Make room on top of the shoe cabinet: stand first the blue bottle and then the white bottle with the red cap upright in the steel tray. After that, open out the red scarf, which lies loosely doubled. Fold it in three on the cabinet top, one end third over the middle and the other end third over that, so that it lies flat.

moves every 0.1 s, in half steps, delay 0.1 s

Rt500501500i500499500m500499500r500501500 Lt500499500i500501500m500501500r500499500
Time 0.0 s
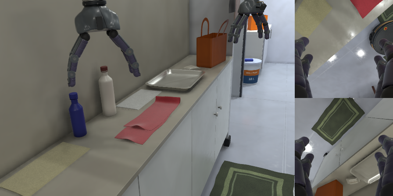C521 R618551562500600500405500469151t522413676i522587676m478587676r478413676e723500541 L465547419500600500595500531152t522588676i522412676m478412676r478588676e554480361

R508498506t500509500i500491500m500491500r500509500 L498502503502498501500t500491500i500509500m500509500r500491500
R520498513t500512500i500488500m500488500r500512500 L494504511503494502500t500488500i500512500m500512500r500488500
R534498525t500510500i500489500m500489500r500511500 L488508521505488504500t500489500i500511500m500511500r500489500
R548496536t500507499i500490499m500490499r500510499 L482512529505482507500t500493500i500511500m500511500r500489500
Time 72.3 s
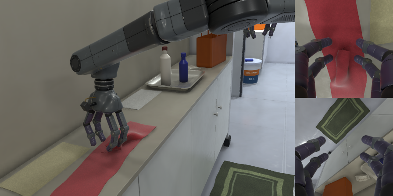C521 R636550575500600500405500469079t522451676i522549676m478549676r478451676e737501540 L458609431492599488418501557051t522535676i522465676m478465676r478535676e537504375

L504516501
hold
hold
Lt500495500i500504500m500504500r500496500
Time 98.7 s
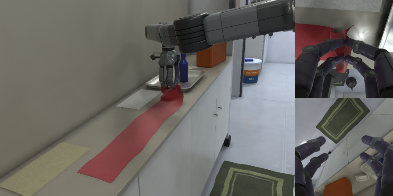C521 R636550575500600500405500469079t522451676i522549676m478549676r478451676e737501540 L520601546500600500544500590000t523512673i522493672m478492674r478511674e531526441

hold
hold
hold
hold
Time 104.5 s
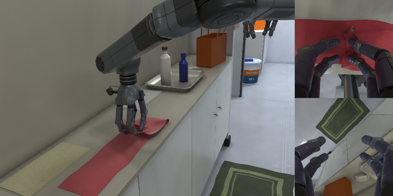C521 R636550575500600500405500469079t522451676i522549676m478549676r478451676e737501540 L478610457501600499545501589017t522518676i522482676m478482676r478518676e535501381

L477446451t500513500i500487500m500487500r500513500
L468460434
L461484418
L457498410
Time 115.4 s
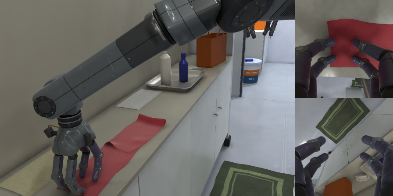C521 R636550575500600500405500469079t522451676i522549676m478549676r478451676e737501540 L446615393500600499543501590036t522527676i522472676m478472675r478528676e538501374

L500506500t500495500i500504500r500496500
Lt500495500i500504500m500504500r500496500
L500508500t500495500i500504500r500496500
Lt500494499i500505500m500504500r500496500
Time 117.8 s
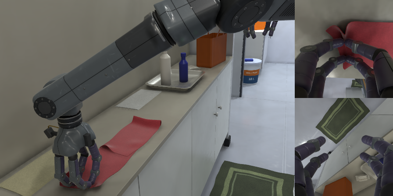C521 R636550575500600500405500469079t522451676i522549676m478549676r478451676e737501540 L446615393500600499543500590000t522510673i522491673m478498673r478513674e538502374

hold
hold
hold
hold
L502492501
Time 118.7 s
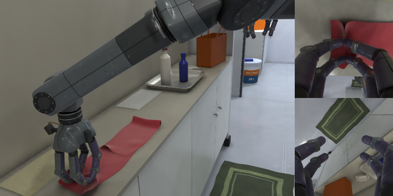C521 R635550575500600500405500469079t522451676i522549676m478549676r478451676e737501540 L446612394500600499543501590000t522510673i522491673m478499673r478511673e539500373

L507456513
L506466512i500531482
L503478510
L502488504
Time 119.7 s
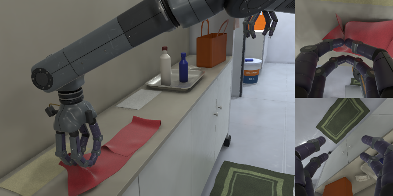C521 R636550575500600500405500469079t522451676i522549676m478549676r478451676e737501540 L448601397500600499543501590000t522510673i522491673m478499673r478511673e542495370

L508472516
L513456528
L519446538
L525440553
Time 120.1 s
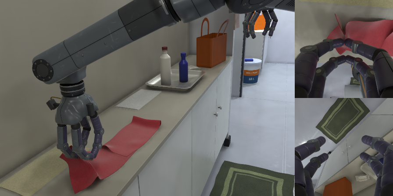C521 R636550575500600500405500469079t522451676i522549676m478549676r478451676e737501540 L449596401500600499543501590000t522510673i522491673m478499673r478511673e543492369

L531444568e511482493
L538456581500502500500
L542470592
L544490596501502498500
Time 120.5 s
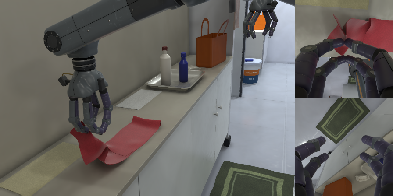C521 R636550575500600500405500469079t522451676i522549676m478549676r478451676e737501540 L456584415499600499543501590000t522510673i522491673m478499673r478511673e545487367

L544508596
L540524591
L536536580501502498500
L531548568
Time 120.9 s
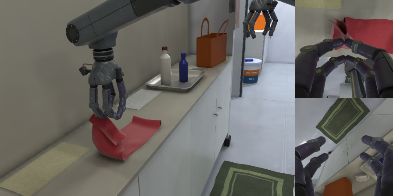C521 R636550575500600500405500469079t522451676i522549676m478549676r478451676e737501540 L465585435500600499544501590000t522510673i522491673m478499673r478511673e543487371

L525556558
L524564550
L522568543
L519564538
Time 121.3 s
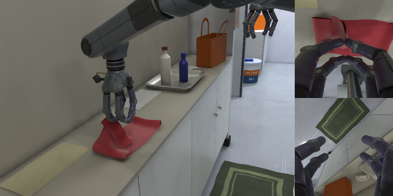C521 R636550575500600500405500469079t522451676i522549676m478549676r478451676e737501540 L471597449501600499545500589000t522510673i522491673m478499673r478511673e538492377

L515558532
L511544524
L509528517t500479489i500530483m500531480
L505514509t500486493i500522489m500520487r500476488
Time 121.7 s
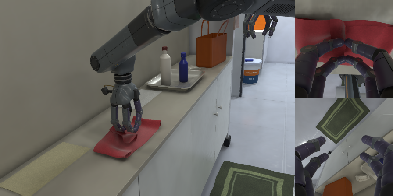C521 R636550575500600500405500469079t522451676i522549676m478549676r478451676e737501540 L475610456501600500545500589000t522510673i522491673m478499673r478511673e534497382

L505506507t500500499i500504498m500499498r500494497
L503502505t500510503i500490503m500483503r500508502
L503502505t500511503i500488503m500483503r500510502
L503502505t500510503i500488504
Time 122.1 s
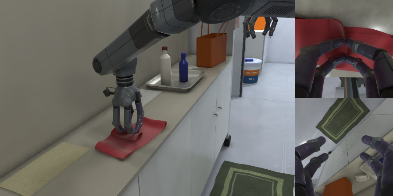C521 R636550575500600500405500469079t522451676i522549676m478549676r478451676e737501540 L476612458500600500545500589003t522512674i522490673m478493673r478511673e534499383

L503500505t500503500i500495501m500493501
L503500505m500496501
L502502507t500499500m500497501
L506502515
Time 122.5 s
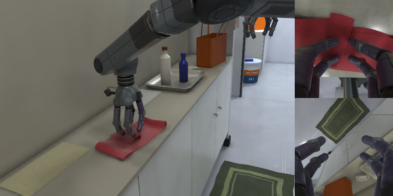C521 R636550575500600500405500469079t522451676i522549676m478549676r478451676e737501540 L476612459500600500545500589023t522521676i522479676m478480676r478520675e534499384

L511502524
L518500535m500498500
L522500540m500500499
L522500543m500501500
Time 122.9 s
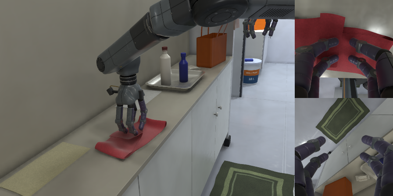C521 R636550575500600500405500469079t522451676i522549676m478549676r478451676e737501540 L479613464501600500545500589022t522520676i522479676m478478676r478520675e533501386

L524500544m500501500
L522498543
L522498543
L520500542
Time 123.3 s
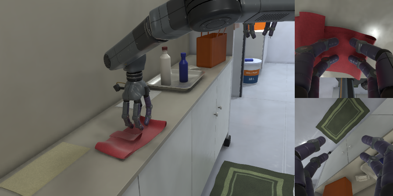C521 R636550575500600500405500469079t522451676i522549676m478549676r478451676e737501540 L483613474501600500545500589022t522520676i522479676m478479676r478521675e531504389

L522500543
L522500543
L522500546
L521498545
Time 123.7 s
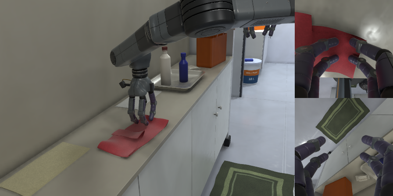C521 R636550575500600500405500469079t522451676i522549676m478549676r478451676e737501540 L488613483500600500545500589022t522520676i522479676m478479676r478521675e530508394

L522498543
L523496541
L522492540
L517476536
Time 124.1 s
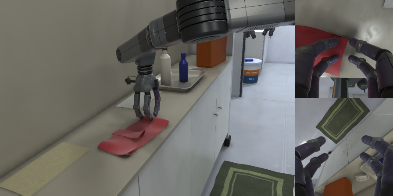C521 R636550575500600500405500469079t522451676i522549676m478549676r478451676e737501540 L493612493500600500545500589022t522520676i522479676m478479676r478521675e528513399

L515454532t500504500i500496500m500496500r500504501
L517434524t500509500i500491500m500492500r500509501
L519422515m500492500r500508500
L517424508
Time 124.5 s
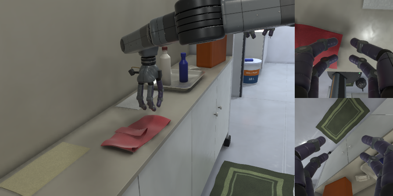C521 R636550575500600500405500469079t522451676i522549676m478549676r478451676e737501540 L497603500500600500545500589030t522525676i522475676m478475676r478524676e528514401

L513438503
L512456502
L507472501
L503486500
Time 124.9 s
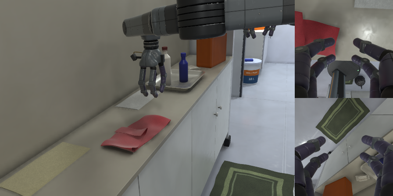C521 R636550575500600500405500469079t522451676i522549676m478549676r478451676e737501540 L500589501500600500545500589040t522529676i522470676m478470676r478529676e528511399

hold
hold
hold
L494502488t500491500i500509500m500509500r500492500
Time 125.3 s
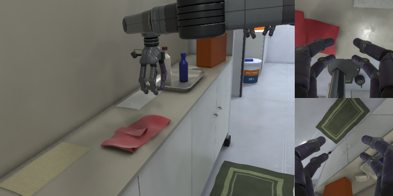C521 R636550575500600500405500469079t522451676i522549676m478549676r478451676e737501540 L500588501500600500545500589040t522529676i522470676m478470676r478529676e528511399

L486504473500502500500t500488500i500512500m500512500r500489500
L475508454500504500500t500489500i500512500m500512500r500488500
L466512440500506500500t500496498i500506498m500506498r500494498
L457514425500506500500t500487495i500518493m500518493r500482493e514468453
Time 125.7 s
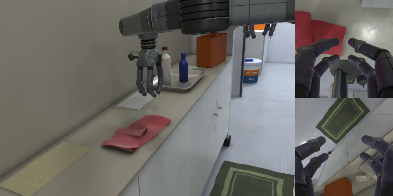C521 R636550575500600500405500469079t522451676i522549676m478549676r478451676e737501540 L496589493500600499547500588016t522517676i522482676m478482676r478518676e529508395

L453516414500508500500t500497499i500503499m500504499r500497499e517468452
L450518409500508500500t500492498i500512496m500512496r500489497e520468452
L447518407500508500500t500505503i500493504m500493504r500506504e520474455
L447518407500508500500m500493503e520472462
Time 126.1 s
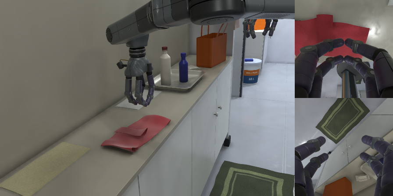C521 R636550575500600500405500469079t522451676i522549676m478549676r478451676e737501540 L485593475500600499552500586000t522510673i522492672m478492673r478509673e533501385

L447518409500508500500e518478468
L450518412500508500500
L452518419500506500500t500501500
L464528436500504500500r500501500
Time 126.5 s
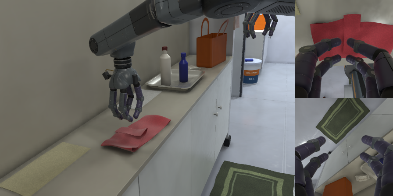C521 R636550575500600500405500469079t522451676i522549676m478549676r478451676e737501540 L474597455500600500557500582011t522515676i522485676m478485676r478515676e536497378

L475540457500504500500
L489550478
L498554496
L507546511
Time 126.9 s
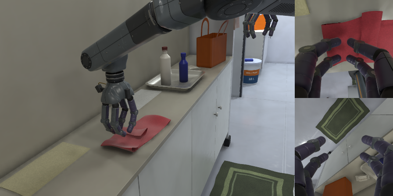C521 R636550575500600500405500469079t522451676i522549676m478549676r478451676e737501540 L469607447501600500559500581012t522515676i522485676m478485676r478516676e537497378

L517530521
L525516530
L528504535
L529500538
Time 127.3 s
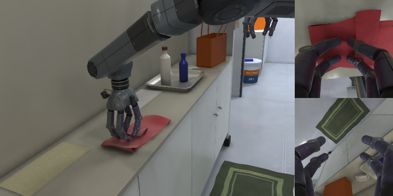C521 R636550575500600500405500469079t522451676i522549676m478549676r478451676e737501540 L473612452501600500559500581012t522515676i522485676m478485676r478516676e535499381

L529498541
L527498540
L529500538
L527500537
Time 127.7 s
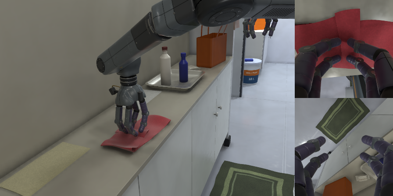C521 R636550575500600500405500469079t522451676i522549676m478549676r478451676e737501540 L478612460500600500559500581012t522515676i522485676m478485676r478516676e534500383

L529500538
L527498540
L527498540
L529500538
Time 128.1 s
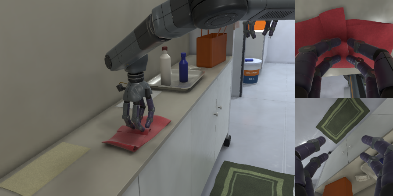C521 R636550575500600500405500469079t522451676i522549676m478549676r478451676e737501540 L485612469500600500559500581012t522515676i522485676m478485676r478516676e533502385

L529500538
L529500538
L527500540
L527500540
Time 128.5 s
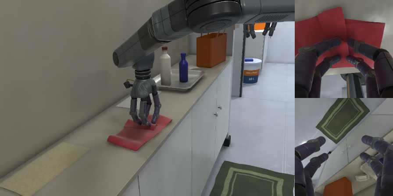C521 R636550575500600500405500469079t522451676i522549676m478549676r478451676e737501540 L491612478500600500559500581012t522515676i522484676m478485676r478516676e531504388

L529500538
L529498538
L527498540
L529498538
